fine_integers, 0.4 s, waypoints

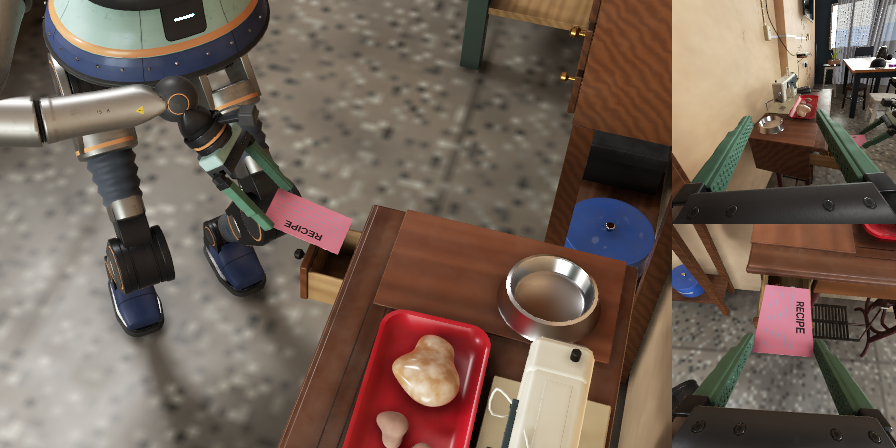R 472 3 144, 47 46 -75, 70 -71 0, 75. L 334 409 433, 90 -43 -7, -43 -90 0, 80. Camera 1527 -470 1404, -58 32 -75, 46 89 2
47224,287,14378,-25119,-10315,-9424,7521,33397,40867,43254,20471,-4710,19105,8000

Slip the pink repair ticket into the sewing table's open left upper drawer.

51606,4660,11709,-26131,-11052,-7391,7157,33387,40865,43260,20470,-4713,19105,8000
